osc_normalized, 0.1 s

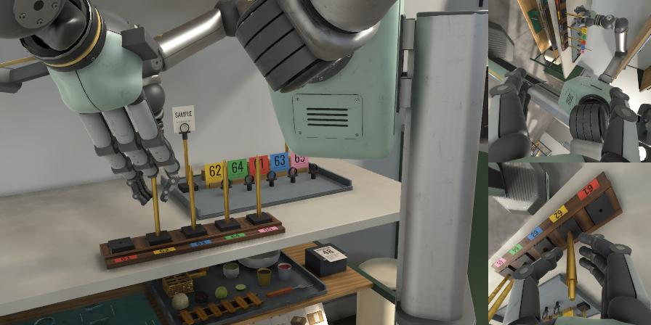R 500 -169 138, 0 0 -100, 99 16 0, 25, tips 0 -20 145, 23 23 147, 0 23 147, -23 22 146. L 206 367 450, 11 -88 -47, 24 -44 87, 126, tips 0 76 145, 23 -74 147, 0 -74 147, -23 -74 147. Base. Camera -65 843 527, 31 -91 -27, -95 -31 -3

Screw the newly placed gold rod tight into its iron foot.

[0.002, -0.002, 0.001, 0.000, 0.000, 0.322, 0.61, 0.000, 0.000, 0.000, 0.000, 0.000, 0.000, 0.000, 0.000, 0.000, 0.000, 0.000, 0.000, 0.000, 0.000, 0.000, 0.000, 0.000, 0.000, -1.00, 0.000, 0.000, 0.000, 0.000, 0.000, 0.000, 0.000, 0.000, 0.000, 0.000, 0.000, 0.000, 0.000, 0.000, 0.000]
